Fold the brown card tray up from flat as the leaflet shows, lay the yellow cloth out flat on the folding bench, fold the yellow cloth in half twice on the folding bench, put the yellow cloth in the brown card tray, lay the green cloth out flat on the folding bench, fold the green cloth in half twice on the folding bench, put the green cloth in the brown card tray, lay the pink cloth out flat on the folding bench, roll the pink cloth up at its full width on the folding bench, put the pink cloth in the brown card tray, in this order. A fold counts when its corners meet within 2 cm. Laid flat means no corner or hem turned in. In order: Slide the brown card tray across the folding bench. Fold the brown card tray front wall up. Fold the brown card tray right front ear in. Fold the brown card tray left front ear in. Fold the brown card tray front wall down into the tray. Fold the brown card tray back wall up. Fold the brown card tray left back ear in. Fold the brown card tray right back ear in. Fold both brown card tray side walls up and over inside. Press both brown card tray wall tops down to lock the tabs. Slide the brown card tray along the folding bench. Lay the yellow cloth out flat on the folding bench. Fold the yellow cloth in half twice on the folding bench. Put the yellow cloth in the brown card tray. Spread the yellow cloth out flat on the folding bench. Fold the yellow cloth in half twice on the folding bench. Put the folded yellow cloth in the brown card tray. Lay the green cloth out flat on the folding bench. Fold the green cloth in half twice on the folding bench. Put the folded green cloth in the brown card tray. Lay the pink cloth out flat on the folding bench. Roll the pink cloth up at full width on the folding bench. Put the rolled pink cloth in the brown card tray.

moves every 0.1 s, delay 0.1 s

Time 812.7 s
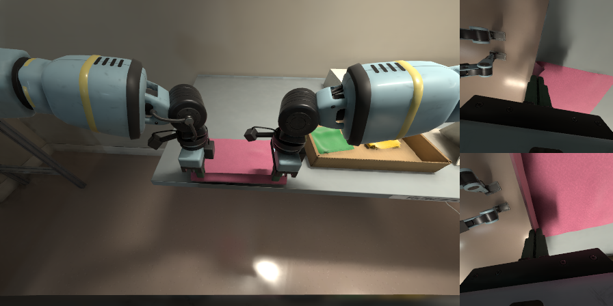C549 R532602315500600494506506600002e600522288 L479601317500600494507506600002e412522292 E500549

R501500505484500501500 L500501505484500501500
R501502505485500501500e487510508 L500502505485500501500
R500503505486500501500 L500502505486500502500
R500503505486500501500 L500502506486500502500
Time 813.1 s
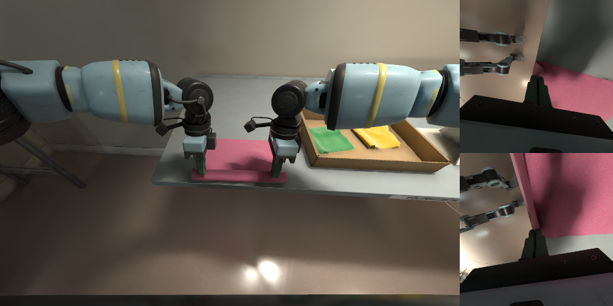C549 R533602317498595470506530595002e595528292 L480602320499595469506531595002e418529296 E500549

R501503504486500500500 L500503506486500501500
R501502504487500500500 L500503506487500501500
R500503503488500500500 L500503504488500501500
R500503502490500500500 L500503502490500501500
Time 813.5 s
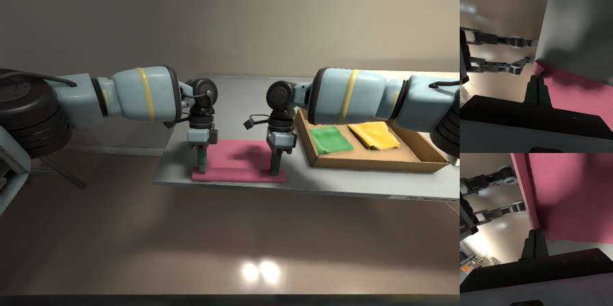C549 R533603319497587450505550586002e588535295 L480603322497587450506550586002e427537298 E500549

R500503502491500500500 L500504501491500501500
R500503502491500501500 L501504501492501501500
R500504502491500501500 L500504501491501501500
R500504502492500500500 L500503501492500501500
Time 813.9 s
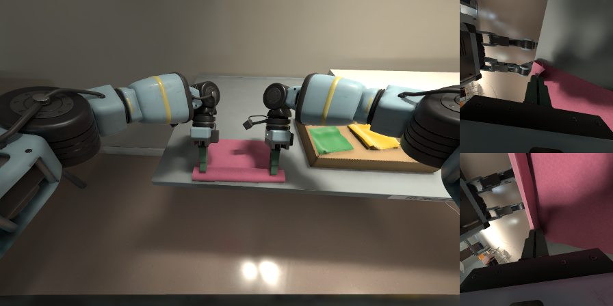C549 R533605320496578438505562578002e582541297 L480605323496578438505562578002e435543299 E500549

R500503501495500500500 L500502501495500500500
L500501500
hold
hold
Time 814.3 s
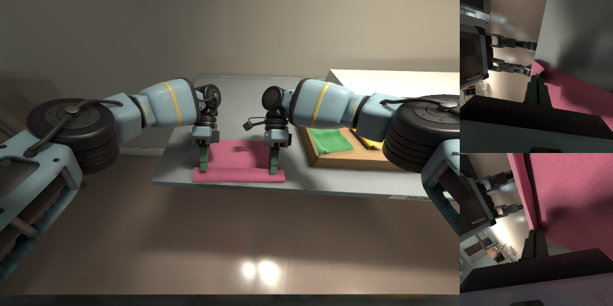C549 R533606321496573432505569573002e578545298 L480605324496573432505568573002e440547299 E500549

hold
R501501503 L500500503
R501501505 L500501506
R500502505 L500502505
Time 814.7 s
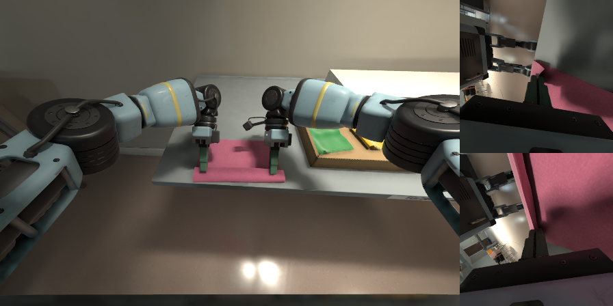C549 R533606321495573432505568573002e578545298 L480605324496573432505568573002e441547299 E500549

R500502504 L500502504
R500502503 L500502503
R500501503 L500502503
R500501502
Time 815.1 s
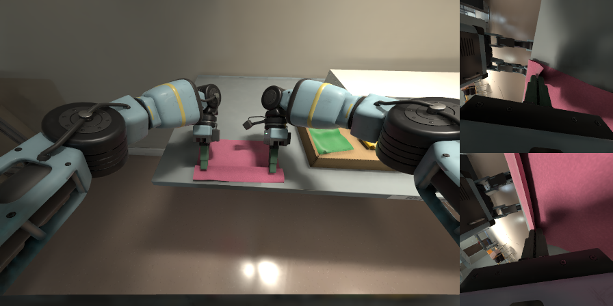C549 R533607323495573432505568573002e576546298 L480606326496573432505568573002e444549299 E500549

hold
L500500500
hold
hold
R500500498e502495499 L500500498
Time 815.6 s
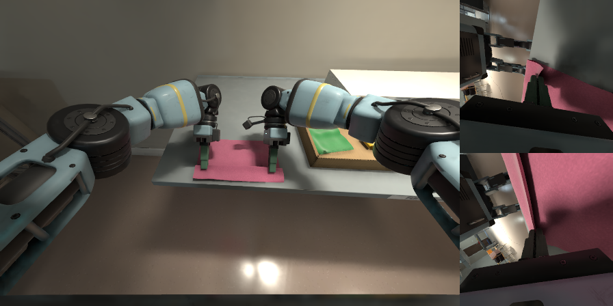C549 R533607324496573432505568573002e575546298 L480607327496573432505568573002e445549299 E500549

R500500495 L500500495
R500500495 L499500495
R501500496 L499500496
R500500497 L500500497
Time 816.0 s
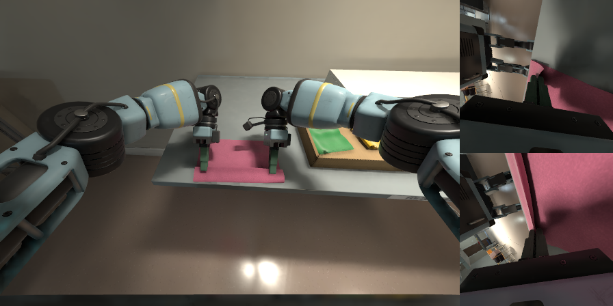C549 R533607322495573432505568573002e577545298 L480607325496573432505568573002e442548299 E500549

R500500497 L500499498
hold
hold
hold
R500499501500500500515 L500500500500500500514
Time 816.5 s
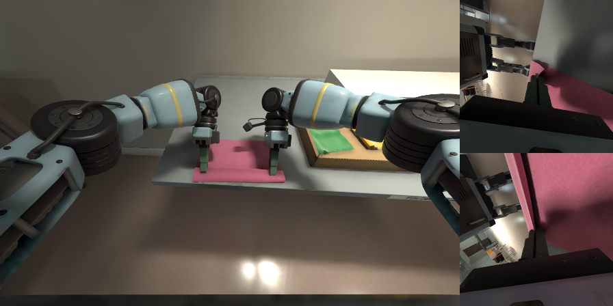C549 R533607321495573432505568573002e578544298 L480606324496573432505568573002e441548299 E500549

R499499502500500500511 L501499501500500500511
R499498504501500500500 L501498503501500500500
R500498505502500500509 L501498506502500500509
R500497507503500500500 L501498507503500500500
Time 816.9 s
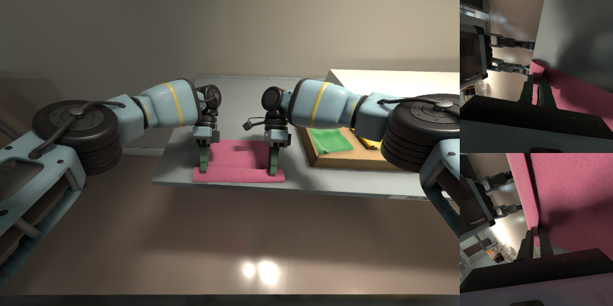C549 R533606322495573432505568573013e577544298 L480606325496573432505568573013e441548299 E500549

R500497508505500499515 L501497507504500500516
R500495508507500499500 L500496508507500500500
R501494507508500500505 L500495507509500500505
R500493503511500500500 L501493503511500499500
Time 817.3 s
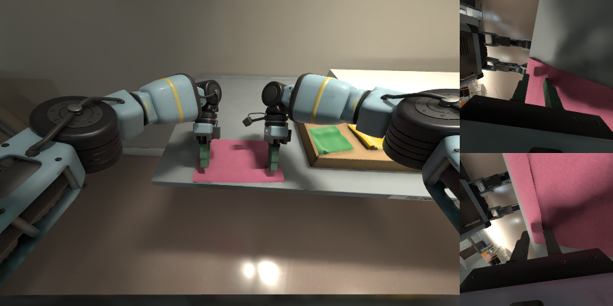C549 R533605325496578438505562578030e578542298 L480605328496578438505563578030e441545299 E500549

R499493499513500499505 L500493499512500499505e475475499
R499492497513500499500 L500492497513500499500e474474497
R500493498514500499504e518479493 L500493497514500499504
R501496497515500499500 L500496496515500499500
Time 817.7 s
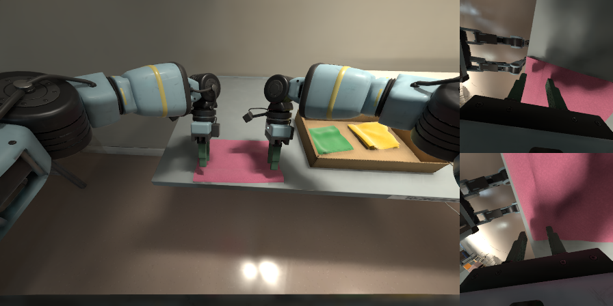C549 R533602325497588453506547588040e585535296 L481602328497588453506547588040e431536299 E500549

R500499495517500499504 L499498495517499499504
R499500494518500499500 L499500494518500499500
R499500494518500499504e515482490 L500500494518500498504
R500500494517500499500e511482491 L500499494518500498500
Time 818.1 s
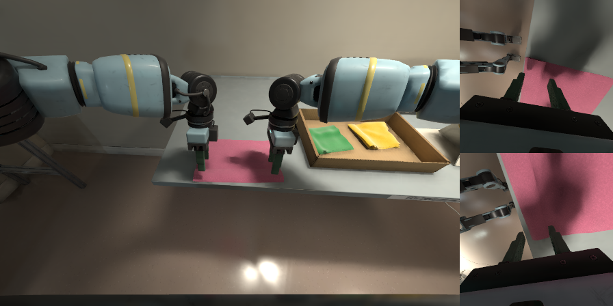C549 R533601324499597477506523597048e593527292 L480601326498597477506523597048e420527296 E500549

R500499494516500499500 L500499495516500499500
R499499497510500500500 L500499497510500499500
R500500499503500500500
hold
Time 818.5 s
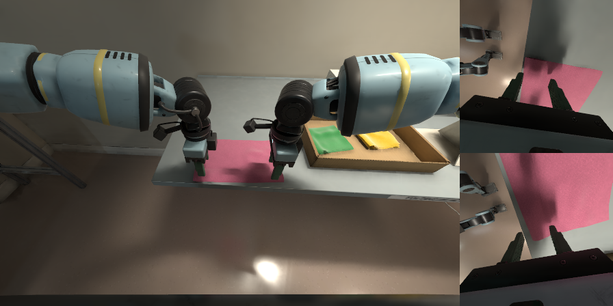C549 R532601321500600500507500600052e598521289 L480600324500600500507500600052e414521293 E500549

hold
R500502497507500499505 L500502496506500500505
R499504494513500499504 L500503492513500500500
R499504492515500499500 L500503490515500499500
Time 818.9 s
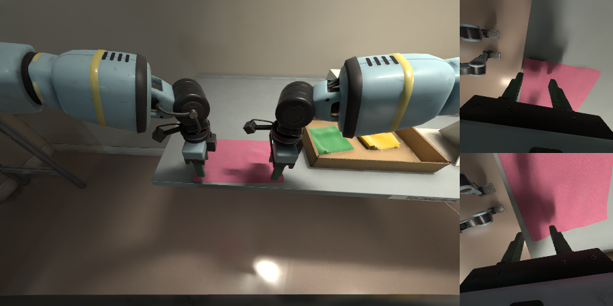C549 R532601321501600504507496600057e598520288 L480601323500600504506496600057e413520292 E500549

R500504492515500499500 L500503491515500499500e497486494
R500503493515500499500e499491497 L499504491515500499500
R499503494515500499500e496493500 L499504490515500499500
R499505496515500499505e495498502 L500505493515500499504
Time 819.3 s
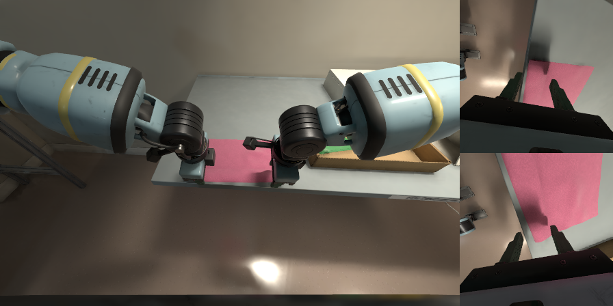C549 R532602317502596527506473596056e599516286 L480602319502596527506473596057e412514290 E500549

R500510497514500499500 L500509497515500499500
R500510498514500499497 L500510499514500499500
R500509499515499499500 L500509499514500499497
R500510499515499499500 L500509498515500499500
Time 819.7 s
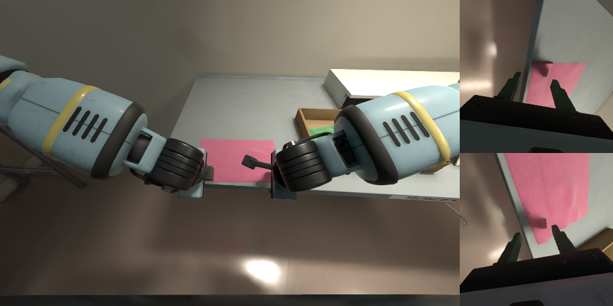C549 R532606316504588548506452588060e596517288 L480605317503588548506452587061e414515291 E500549

R499510498514500499500 L500509497514500499500
R499513499509500500500e494521508 L500513498509500500500e510514507
R500516500503500500500e502525506 L500516500503500500500e508512505
R502512501e504519502 L501512500
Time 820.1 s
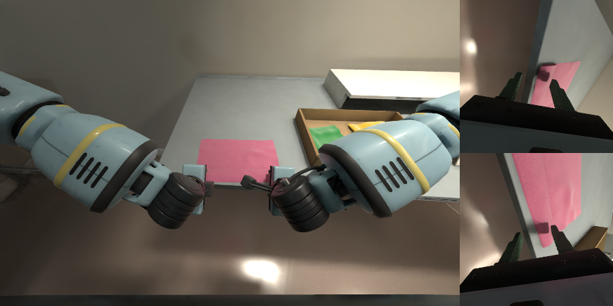C549 R532610315504577564505436577058e592525292 L480610316504577564505436577058e418521294 E500549

R500506501e501508501 L500507500
R499504500 L499505499
R500504499 L499504499
R500504496 L499503497
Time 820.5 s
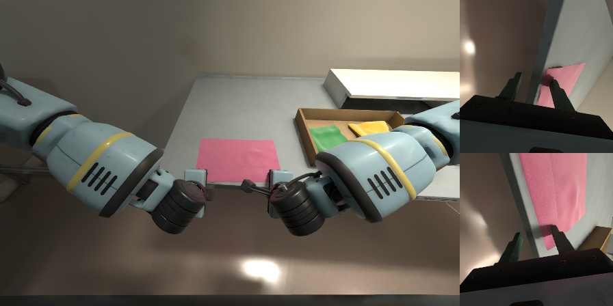C549 R532613316504576565505435576059e593530293 L480613316504577564505436576058e419524295 E500549

R500504493 L499503494
R499504490 L499502493
R499504489 L500502492
R500504490 L500503493
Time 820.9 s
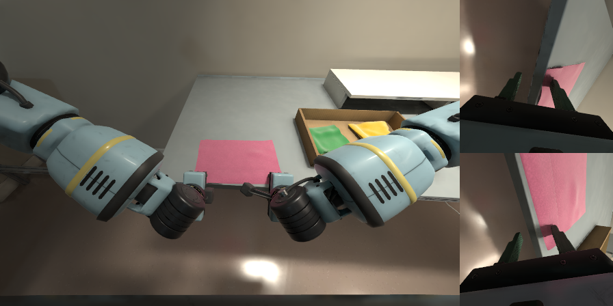C549 R532614314504576565505435575059e593531293 L480613314504576565505435576058e419524295 E500549

R501504490 L500503493
R501504490 L500503493
R500504490 L500503493
hold
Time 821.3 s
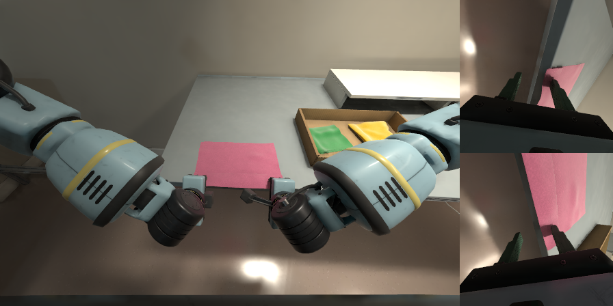C549 R532614310504575565505434575059e592532293 L480613312504576565505435576059e419525295 E500549

L499503498
hold
hold
R501500500502500500491 L500498501502500500491
R501496501506500499482 L500494503506500500482
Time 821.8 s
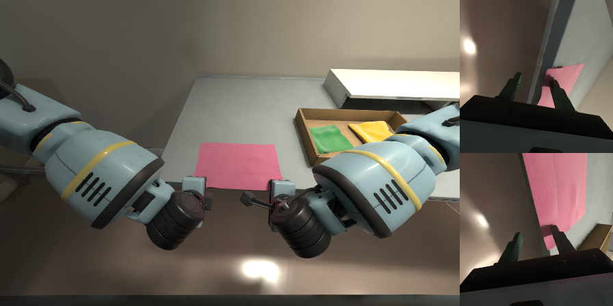C549 R531614309504575565505434575059e591532294 L480613311504576565505435576059e419525295 E500549

R500494504508500499500e492498503 L500493505509500499500e507500501
R500496506508500499490 L500495506510500499490
R501496507510500500500 L501496507510500499500
R501496506509500500494 L501496506509500500494
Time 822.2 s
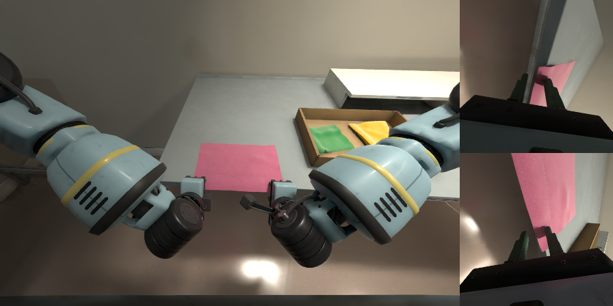C549 R531611310505567574504426567032e588532295 L480611313505567574504426567032e422525296 E500549

R500494503506500499500 L500493504506500500500
R500492501502500499497 L500491502502500500497
R499493501 L500493502
R500495501499500500497 L500496501499500500497
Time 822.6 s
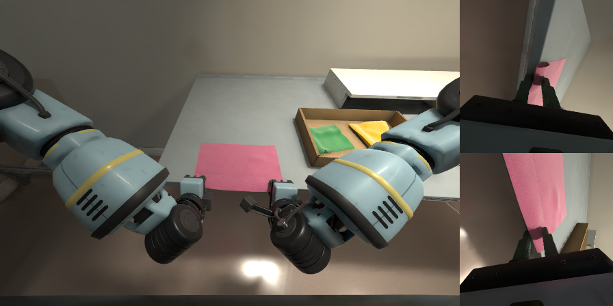C549 R532608312505560580503420560023e587533295 L480608314505560580504420560023e423526296 E500549

R500496500 L499497500
R500497500499500500500 L499497500499500500500
R500498501
hold
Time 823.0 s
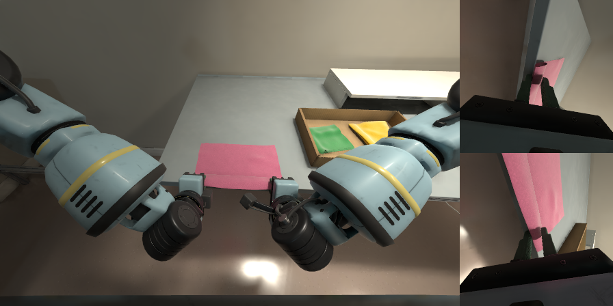C549 R532607312505561579503421561020e588531295 L480606315505561579504421561020e422524295 E500549

hold
hold
R500502500501500500503 L500502500502500500503
R500503499503500500497 L501503500504500500497
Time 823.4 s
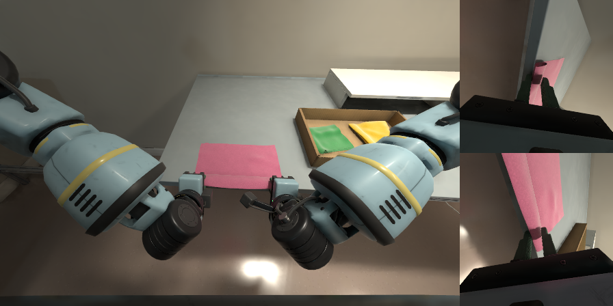C549 R532606312505561579503421561022e588531294 L480606315505561579504421561020e422524295 E500549

R500504499505500500500 L501504500504500500500
R500504499505500500494 L500504500504500500494
R500503499 L500503499
R500502499500500500496 L500501499501500500496
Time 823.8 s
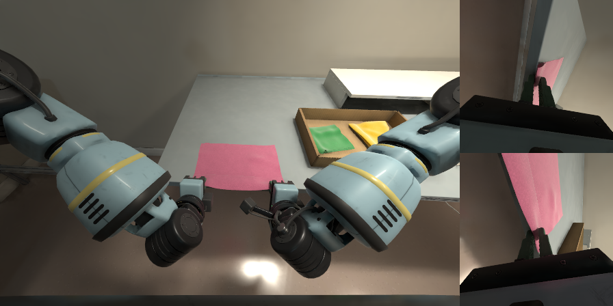C549 R532608312505556583503417556011e586534296 L480608315505557582504418556011e424527297 E500549

R500501499499500500500 L500501499499500500500
R500498500499500500495 L500500498498500500495
R500498499498500500500 L500499498498500500500
R501501498497500500500 L500501498497500500500
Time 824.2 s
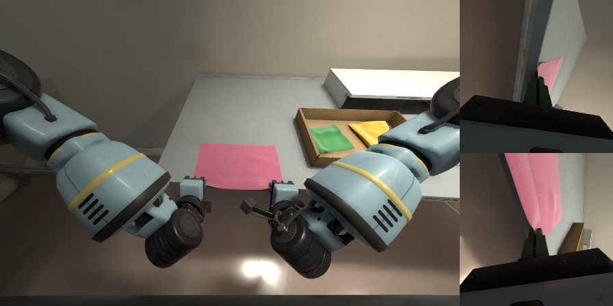C549 R532608312505557582504418557003e586534296 L480607314505557582504418557003e424528297 E500549

hold
hold
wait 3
R500500498 L499501497
R501499496498500500500 L499500496498500500500
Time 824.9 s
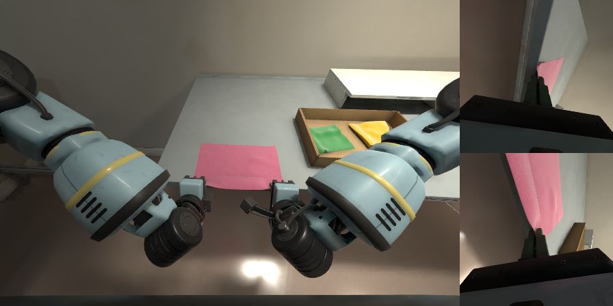C549 R532608311505558581504419558003e587533295 L480607314505558581504419558003e423527296 E500549

R501499495 L499499495
R501499496498500500500 L499499495498500500500
R500499496496500500500 L498499496496500500500
R500498495494500501500 L498499496494500501500
